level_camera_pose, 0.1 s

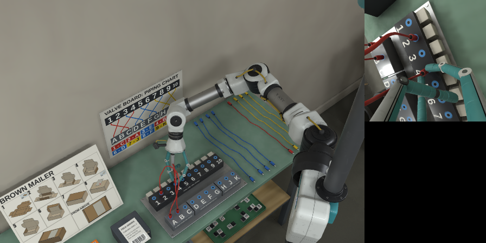R -59 1485 1014, -4 92 -39, 31 38 87, 38, tips 0 53 154, 8 2 199, -14 -1 200. Base. Camera 1565, -1 74 67, 100 2 0
R485871504496592461531538587038t500500500i500500500m500500500 B500500500

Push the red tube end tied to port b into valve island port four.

R485873504496592461531538587023t500500499i493498498m505500499
